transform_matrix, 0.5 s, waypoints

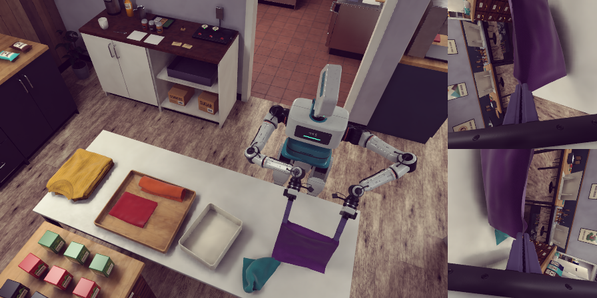R 656 -10 245, 85 2 -53, 53 -3 85, 2. L 656 252 244, 84 -11 -53, -53 2 -85, 2. Base. Camera 1457 -23 1721, -59 -24 -77, -37 93 -1
right matrix: -0.002 0.529 0.849 0.656 0.999 -0.029 0.021 -0.010 0.036 0.848 -0.528 0.245; gripper: 0.002
left matrix: -0.103 -0.526 0.844 0.656 -0.994 0.022 -0.108 0.252 0.038 -0.850 -0.525 0.244; gripper: 0.002
base: 0.000 0.000 0.000

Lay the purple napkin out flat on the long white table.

right matrix: -0.003 0.662 0.750 0.509 0.988 -0.113 0.104 -0.012 0.154 0.741 -0.653 0.124; gripper: 0.000
left matrix: -0.101 -0.657 0.747 0.509 -0.983 -0.050 -0.177 0.252 0.153 -0.753 -0.641 0.122; gripper: 0.000
